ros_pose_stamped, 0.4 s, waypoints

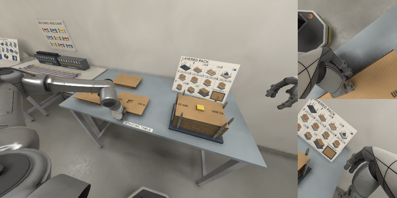R 581 -434 263, 8 1 -100, 99 -8 8, 56, tips 13 15 134, 26 87 135, 7 87 135, -11 43 71. L 542 302 38, 82 -6 -57, 57 -3 82, 6, tips 16 -36 135, 26 -57 136, 7 -58 135, -11 -45 63. Base. Head 14 41. Camera 137 20 552, 73 19 -66, 25 -97 0
right_pose: {position: {x: 0.5814, y: -0.4335, z: 0.2634}, orientation: {x: 0.735, y: 0.677, z: 0.034, w: 0.023}}
right_gripper: {position: 0.0561}
right_thumb: {thumb_x: 0.0127, thumb_y: 0.0146, thumb_z: 0.1338}
right_index: {index_x: 0.0257, index_y: 0.0868, index_z: 0.1354}
right_middle: {middle_x: 0.0070, middle_y: 0.0869, middle_z: 0.1352}
right_ring: {ring_x: -0.0107, ring_y: 0.0434, ring_z: 0.0708}
left_pose: {position: {x: 0.5416, y: 0.3015, z: 0.0385}, orientation: {x: 0.646, y: 0.608, z: 0.314, w: 0.339}}
left_gripper: {position: 0.0057}
left_thumb: {thumb_x: 0.0161, thumb_y: -0.0359, thumb_z: 0.1346}
left_index: {index_x: 0.0263, index_y: -0.0573, index_z: 0.1360}
left_middle: {middle_x: 0.0072, middle_y: -0.0584, middle_z: 0.1347}
left_ring: {ring_x: -0.0108, ring_y: -0.0454, ring_z: 0.0634}
base: {forward: 0.0000, left: 0.0000, turn_left: 0.000}
head: {pan: 0.250, tilt: 0.721}

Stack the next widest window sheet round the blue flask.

right_pose: {position: {x: 0.5806, y: -0.4335, z: 0.2638}, orientation: {x: 0.735, y: 0.677, z: 0.033, w: 0.024}}
right_gripper: {position: 0.0563}
right_thumb: {thumb_x: 0.0130, thumb_y: 0.0148, thumb_z: 0.1338}
right_index: {index_x: 0.0257, index_y: 0.0868, index_z: 0.1356}
right_middle: {middle_x: 0.0069, middle_y: 0.0863, middle_z: 0.1353}
right_ring: {ring_x: -0.0107, ring_y: 0.0434, ring_z: 0.0705}
left_pose: {position: {x: 0.5375, y: 0.3030, z: 0.0562}, orientation: {x: 0.592, y: 0.559, z: 0.398, w: 0.422}}
left_gripper: {position: 0.0000}
left_thumb: {thumb_x: 0.0182, thumb_y: -0.0595, thumb_z: 0.1264}
left_index: {index_x: 0.0226, index_y: -0.0435, index_z: 0.1306}
left_middle: {middle_x: 0.0062, middle_y: -0.0509, middle_z: 0.1314}
left_ring: {ring_x: -0.0108, ring_y: -0.0464, ring_z: 0.0610}
head: {pan: 0.248, tilt: 0.722}
